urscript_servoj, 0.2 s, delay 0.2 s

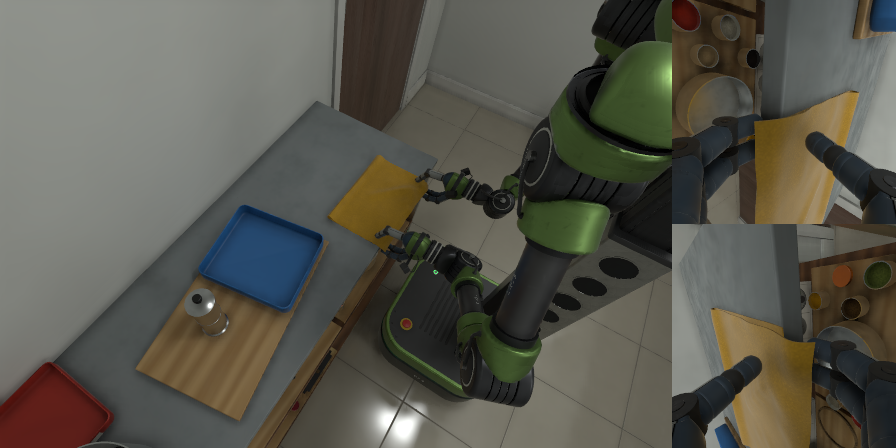R joints -79 -33 101 -96 -80 -67, 325 -96 7, 79 0 -62, -62 0 -79, 35, tips 0 -27 145, 12 26 146, -12 25 147. L joints -67 -40 103 -102 -71 -61, 329 150 7, 79 0 -62, 62 0 79, 34, tips 0 26 145, 12 -25 146, -12 -25 146. Torso joints 606. Base. Camera 184 694 978, 26 -45 -85, -84 -55 4
servoj([-1.3733, -0.5809, 1.7625, -1.6761, -1.4045, -1.1722]) # right
rq_move(184) # right
set_thumb([0.000, -0.027, 0.145]) # right
set_index([0.012, 0.026, 0.146]) # right
set_middle([-0.012, 0.025, 0.147]) # right
servoj([-1.1778, -0.6979, 1.8005, -1.7882, -1.2366, -1.0601]) # left
rq_move(186) # left
set_thumb([0.000, 0.026, 0.145]) # left
set_index([0.012, -0.025, 0.146]) # left
set_middle([-0.012, -0.025, 0.146]) # left
set_torso([0.606])
set_base([0.000, 0.000, 0.0000])

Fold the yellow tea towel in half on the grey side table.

servoj([-1.4151, -0.5920, 1.7860, -1.6582, -1.4423, -1.1878]) # right
rq_move(215) # right
set_thumb([0.000, -0.016, 0.145]) # right
set_index([0.012, 0.018, 0.146]) # right
set_middle([-0.012, 0.018, 0.147]) # right
servoj([-1.2441, -0.7156, 1.8320, -1.7510, -1.2918, -1.0864]) # left
rq_move(214) # left
set_thumb([0.000, 0.018, 0.145]) # left
set_index([0.012, -0.020, 0.146]) # left
set_middle([-0.012, -0.016, 0.146]) # left
set_base([0.000, 0.000, -0.0001])
